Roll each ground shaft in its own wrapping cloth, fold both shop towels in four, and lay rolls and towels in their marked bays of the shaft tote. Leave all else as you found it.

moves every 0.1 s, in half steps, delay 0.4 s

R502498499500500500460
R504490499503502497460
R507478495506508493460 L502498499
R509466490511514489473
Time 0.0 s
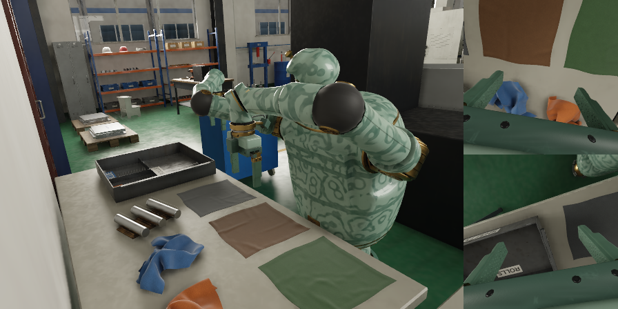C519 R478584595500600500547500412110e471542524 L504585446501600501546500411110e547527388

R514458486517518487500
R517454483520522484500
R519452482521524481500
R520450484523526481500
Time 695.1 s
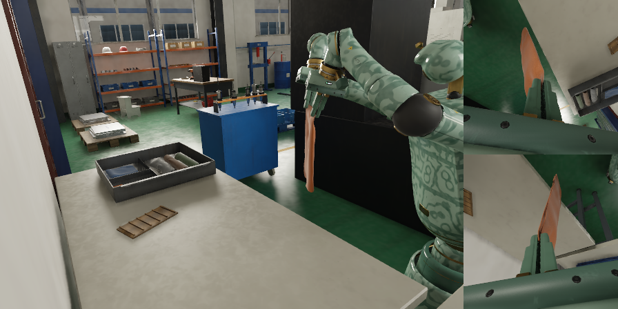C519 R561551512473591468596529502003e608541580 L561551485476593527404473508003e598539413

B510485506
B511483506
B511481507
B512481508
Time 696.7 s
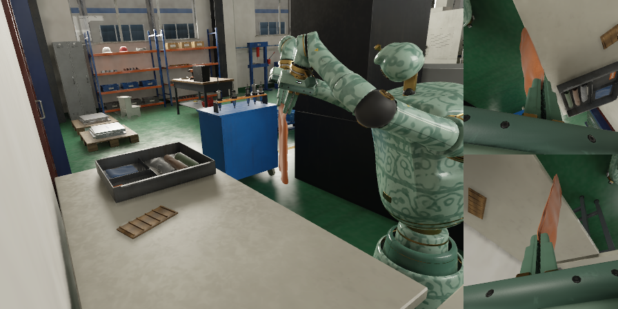C519 R539551532476591466595529510003e580541603 L541551504473593524404473500003e585539436

B521468513
B522467513
B522466514
B522465514
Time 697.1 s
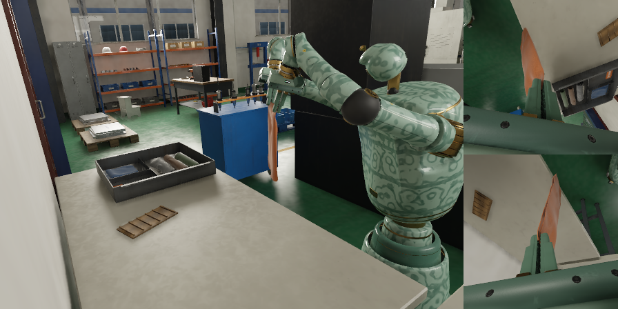C519 R530551539477591465595529514003e569541612 L533551512472593523404473496003e579539445

B522465514
B522465514
B523464515
B523463515
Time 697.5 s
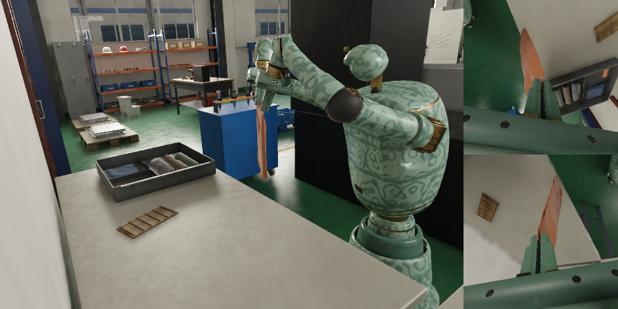C519 R520551546479591464594529518003e555541621 L523551519472593522404473492003e572539454

B524463515
B524462515
B524462515
B524462515
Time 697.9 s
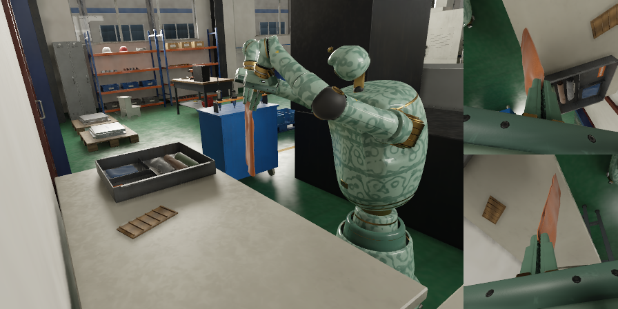C519 R508551554480591464593529521003e540541630 L513551527471593521405473488003e564539464

B524462516
B524462516
B525462516
B525462515
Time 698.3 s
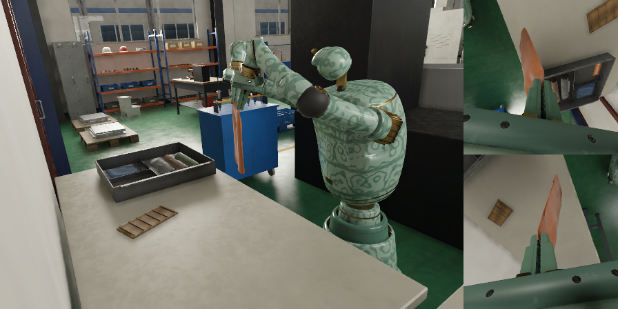C519 R496551562482591463592529526003e525541639 L502551535470593520405473484003e556539474

B524462515
B524462516
B524461516
B524461515
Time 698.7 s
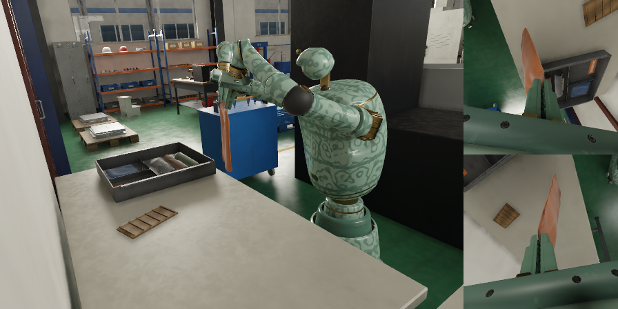C519 R483551568484591462591529530003e508541647 L490551542469593518406473480003e547539484

B524462515
B524463515
B524463515
B524463515
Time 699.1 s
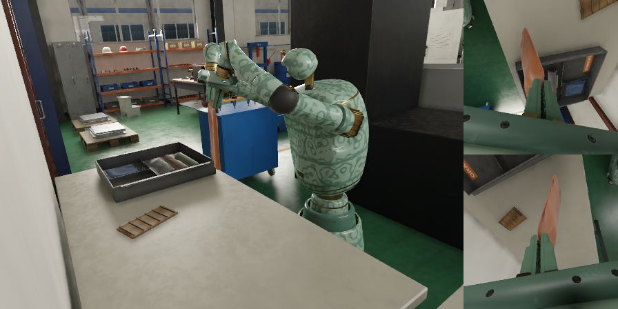C519 R469551575485591461590529534003e491541655 L478551549468593517407473476003e537539494

B523463515
B523464514
B523465514
B522465514
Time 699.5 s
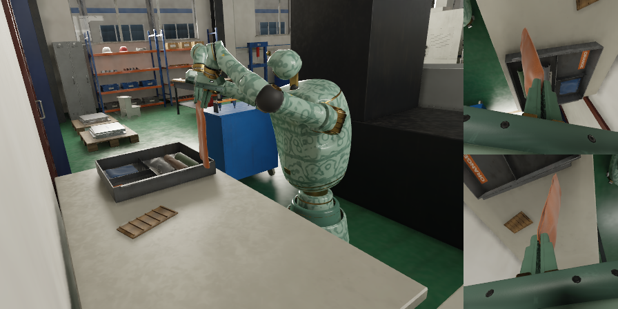C519 R456551581487591461588529538003e474541661 L465551555467593515408473472003e527539502

B521466514
B522466514
B521467513
B520468513
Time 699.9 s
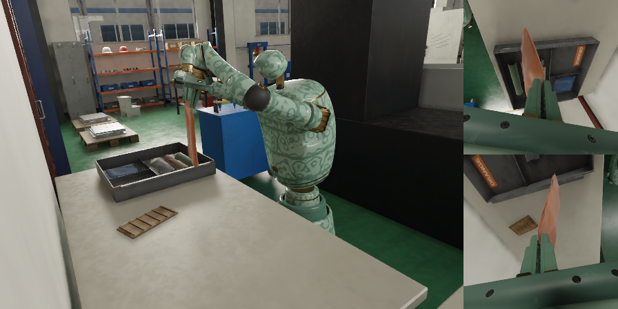C519 R443551586489591460586529542003e457541667 L453551561467593514409473468003e517539511

B520469513
B519470512
B519471512
B518471512
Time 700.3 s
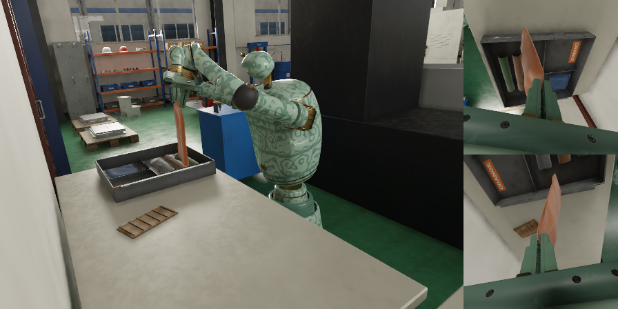C519 R430551590490591460585529545003e441541672 L442551565466593513411473464003e508539518

B517472511
B517474510
B516475510
B515475510
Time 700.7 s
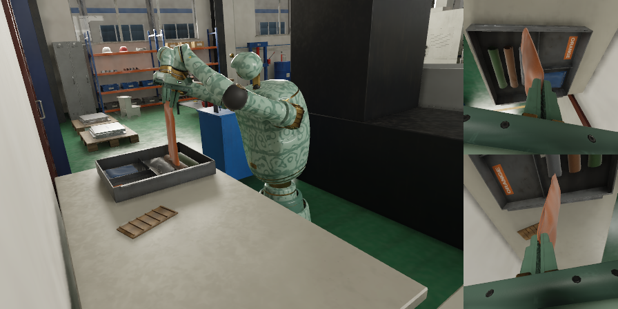C519 R419551593492591459583529548003e427541675 L431551569466593511412473461003e499539524

B515476510
B514478509
B513479508
B513480508
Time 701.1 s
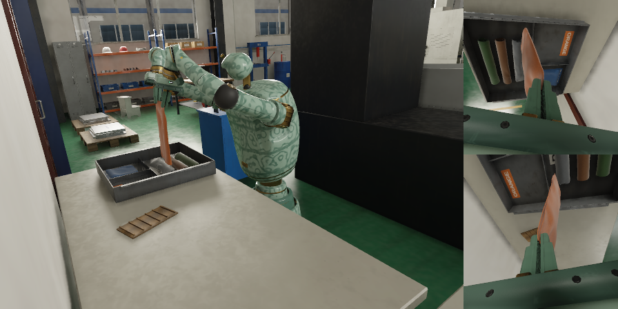C519 R409551596493591459581529551003e414541678 L422551572465593510413473458003e491539529

B512481508
B511483507
B510484506
B509486506
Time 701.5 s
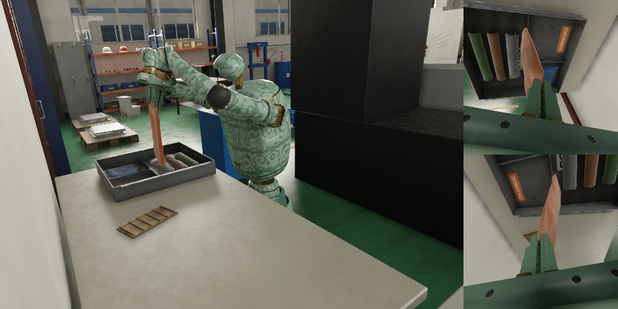C519 R400551598494591459580529553003e404541680 L414552574465593509415473456003e484539533

B508487506
B507488505
B507489504
B506491503
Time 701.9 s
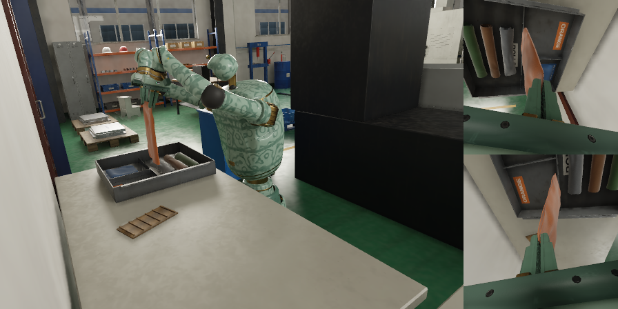C519 R393551599495591459579529554003e395541682 L408551576465593509416473454003e479539536

B505492503
B504493503
B503495502
B502497501
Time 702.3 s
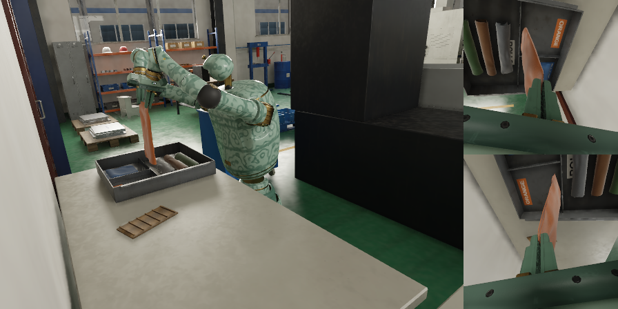C519 R389551600496591459578529556003e389541682 L404551577465593508416473453003e475539538

hold
hold
hold
hold
